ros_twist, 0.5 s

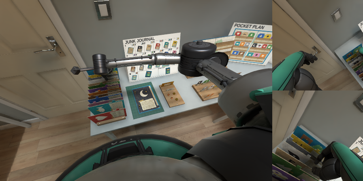R 503 55 146, 6 0 -100, 100 0 6, 0, tips 15 36 125, 16 57 126, 6 44 74, -10 41 66, -21 39 59. L 407 275 507, 0 0 -100, -100 0 0, 96, tips 15 12 123, 21 -106 124, 4 -106 125, -13 -107 122, -28 -104 102. Base. Head -14 54. Camera 83 -17 578, 54 -14 -83, -25 -97 1

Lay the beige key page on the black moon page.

right_twist: {linear: {x: 0.000, y: 0.006, z: -0.017}, angular: {x: 0.00, y: 0.00, z: 0.00}}
right_gripper: {position: 0.001}
right_thumb: {thumb_x: 0.000, thumb_y: 0.000, thumb_z: 0.000}
right_index: {index_x: 0.000, index_y: 0.000, index_z: 0.000}
right_middle: {middle_x: 0.000, middle_y: 0.000, middle_z: 0.000}
right_ring: {ring_x: 0.000, ring_y: 0.000, ring_z: 0.000}
right_little: {little_x: 0.000, little_y: 0.000, little_z: 0.000}
left_twist: {linear: {x: 0.000, y: 0.000, z: 0.000}, angular: {x: 0.00, y: 0.00, z: 0.00}}
left_gripper: {position: 0.096}
left_thumb: {thumb_x: 0.000, thumb_y: 0.000, thumb_z: 0.000}
left_index: {index_x: 0.000, index_y: 0.000, index_z: 0.000}
left_middle: {middle_x: 0.000, middle_y: 0.000, middle_z: 0.000}
left_ring: {ring_x: 0.000, ring_y: 0.000, ring_z: 0.000}
left_little: {little_x: 0.000, little_y: 0.000, little_z: 0.000}
cmd_vel: {linear: {x: 0.000, y: 0.000}, angular: {z: 0.000}}
head: {pan: 0.00, tilt: 0.00}
